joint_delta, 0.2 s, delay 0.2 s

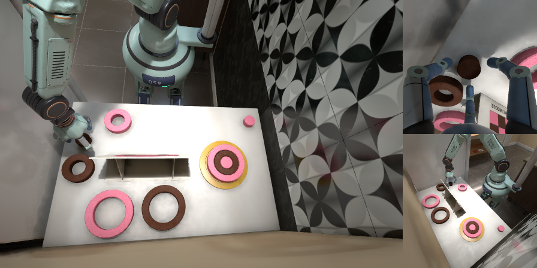R joints 34 31 111 8 31 -141, 364 -263 37, 0 0 -100, -17 99 0, 73, tips 0 -45 147, 39 22 146, -38 22 146. Torso joints 269. Base. Camera 663 33 792, -39 17 -91, 5 98 17

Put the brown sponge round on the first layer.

R499518499505482496501t500500500i500501500m500500500
